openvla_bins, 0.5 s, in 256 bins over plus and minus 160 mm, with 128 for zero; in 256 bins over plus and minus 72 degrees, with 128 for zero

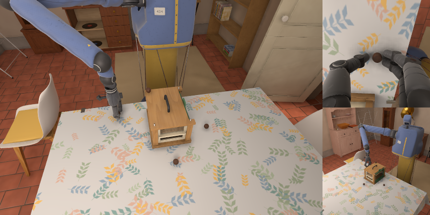R -263 32 1014, 0 68 73, -17 -72 67, 35, tips 0 -30 176, 15 28 178, -15 28 178. Base. Camera 785, 0 -68 -73

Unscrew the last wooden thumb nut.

128 128 127 128 128 128 63 128 128 128 128 128 128 128 128 128 128 128 128
